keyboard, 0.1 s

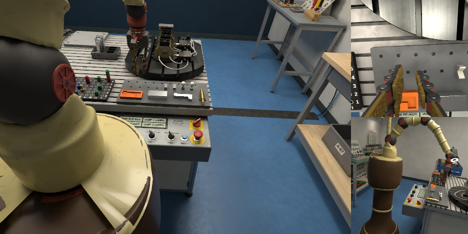R -149 500 883, -1 100 1, 100 1 -3, 23. Base. Camera 1505, 3 67 74, 100 -4 0

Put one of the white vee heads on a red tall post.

> d22 s4
